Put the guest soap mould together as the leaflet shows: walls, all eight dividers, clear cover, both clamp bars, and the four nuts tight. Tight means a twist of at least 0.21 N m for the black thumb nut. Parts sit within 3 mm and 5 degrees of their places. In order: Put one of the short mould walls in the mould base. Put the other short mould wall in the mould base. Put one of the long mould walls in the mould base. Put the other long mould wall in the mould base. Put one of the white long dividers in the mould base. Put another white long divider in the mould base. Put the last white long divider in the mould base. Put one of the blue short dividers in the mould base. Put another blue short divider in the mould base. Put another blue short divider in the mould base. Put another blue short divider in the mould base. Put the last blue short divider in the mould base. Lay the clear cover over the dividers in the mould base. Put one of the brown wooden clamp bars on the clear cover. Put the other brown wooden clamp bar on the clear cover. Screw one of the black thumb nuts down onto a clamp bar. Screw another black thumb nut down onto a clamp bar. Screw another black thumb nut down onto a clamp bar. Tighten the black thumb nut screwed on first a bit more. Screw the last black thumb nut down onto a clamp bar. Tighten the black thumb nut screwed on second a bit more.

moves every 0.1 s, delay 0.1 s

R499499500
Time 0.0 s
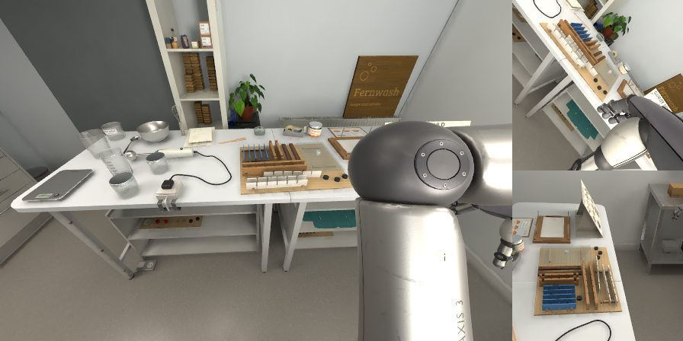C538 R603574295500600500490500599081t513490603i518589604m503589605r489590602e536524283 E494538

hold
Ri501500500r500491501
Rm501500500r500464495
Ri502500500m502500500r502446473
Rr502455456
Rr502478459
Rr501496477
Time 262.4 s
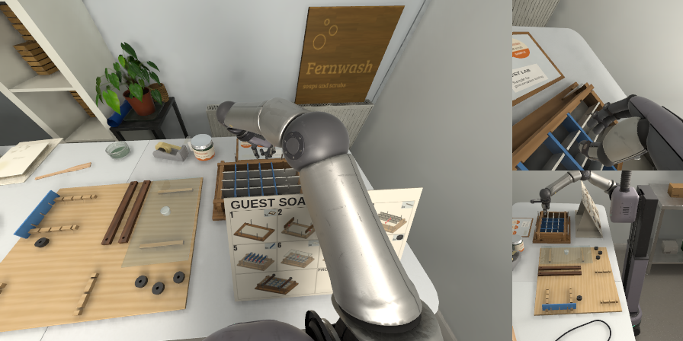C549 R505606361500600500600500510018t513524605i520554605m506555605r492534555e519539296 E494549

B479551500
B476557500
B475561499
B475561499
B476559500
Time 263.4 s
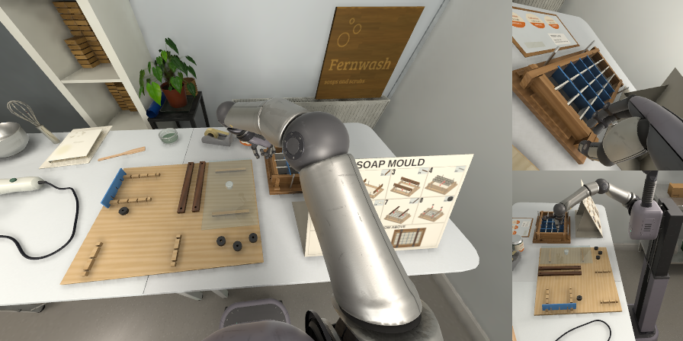C548 R506605361501600500600499510018t513524605i520554605m506555605r492534555e523539298 E494549

B499506500
B500509500
B500518500
B501527500
B501536500
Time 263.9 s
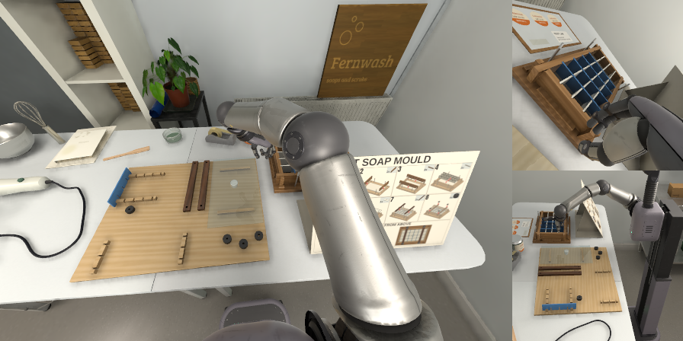C548 R505606361500600500600500510018t513524605i520554605m506555605r492534555e520539297 E494549

B501543500
B501549500
B501555500
B501561500
B501566500
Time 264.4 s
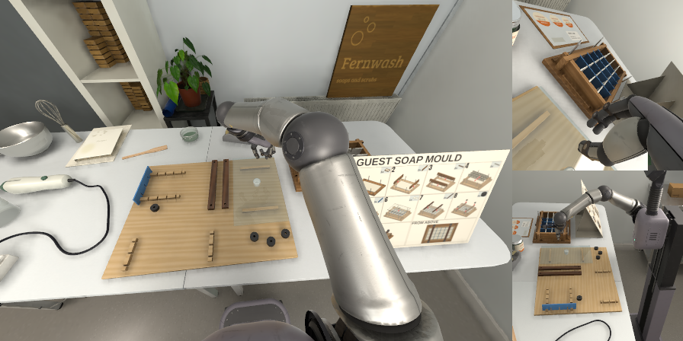C548 R506606361500600500600500510018t513524605i520554605m506555605r492534555e521539297 E494549

B502569500
B502572500
B502575500
B501576500
B501576500
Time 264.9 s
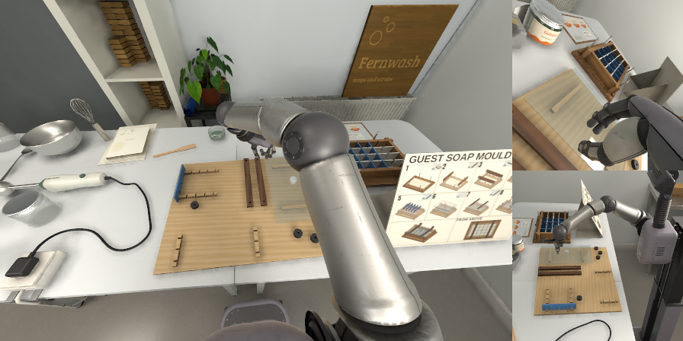C548 R506606361500600500600500510018t513524605i520554605m506555605r492534555e521539297 E494549

B501575500
B502573500
B502570500
B501567500
B501563500
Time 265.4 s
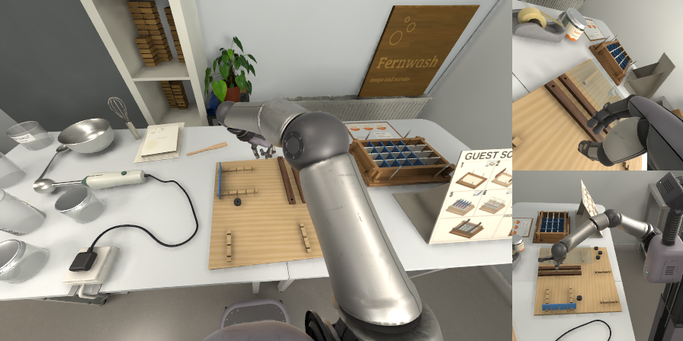C548 R506605361501600500600499510018t513524605i520554605m506555605r492534555e522539298 E494549

B501557500
B501551500
B501545500
B501538500
B501530500
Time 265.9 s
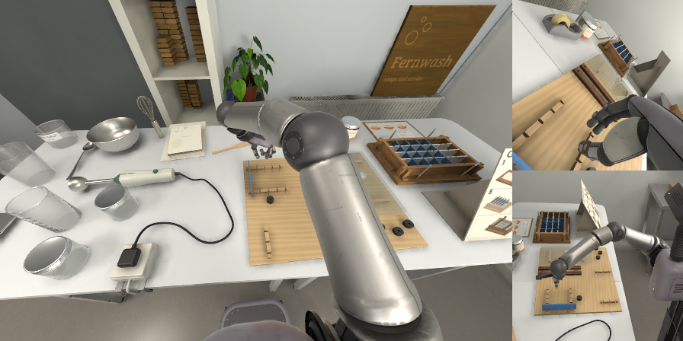C548 R506605361501600500600499510018t513524605i520554605m506555605r492534555e522539298 E494549

B500522500
B500513500
hold
hold
R504500500 B500500500
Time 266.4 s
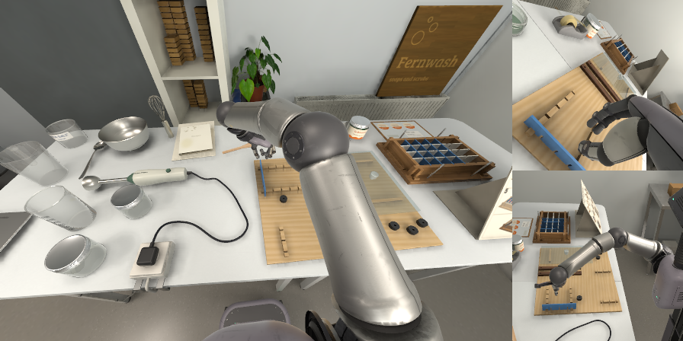C548 R506605361501600500600499510018t513524605i520554605m506555605r492534555e523539298 E494549

R509505503
R514512505
R514523505
R510532502500501501500
R504534500
